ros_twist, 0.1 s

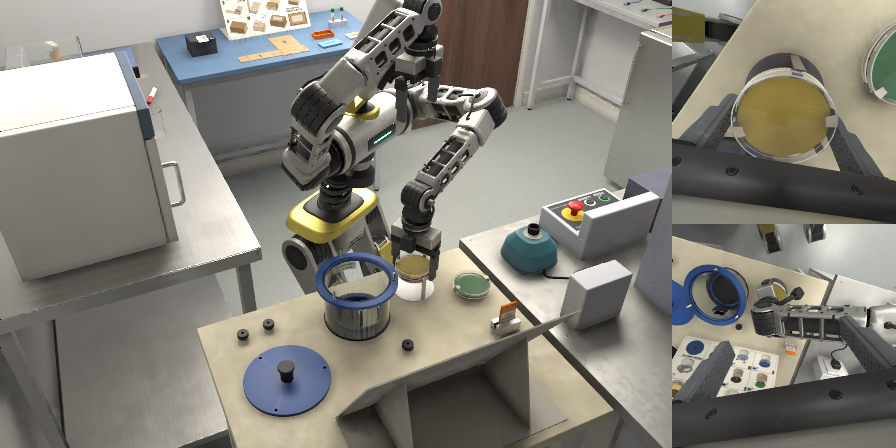R 265 -89 464, 0 0 -100, 0 100 0, 110. L 309 -138 65, 0 0 -100, 100 3 0, 91. Base. Camera 913 -1144 1061, -52 62 -59, 78 63 -3

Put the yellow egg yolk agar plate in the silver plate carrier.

right_twist: {linear: {x: 0.000, y: 0.000, z: 0.000}, angular: {x: 0.00, y: 0.00, z: 0.00}}
right_gripper: {position: 0.110}
left_twist: {linear: {x: -0.003, y: 0.000, z: -0.120}, angular: {x: 0.00, y: 0.00, z: 0.00}}
left_gripper: {position: 0.085}
cmd_vel: {linear: {x: 0.000, y: 0.000}, angular: {z: 0.00}}
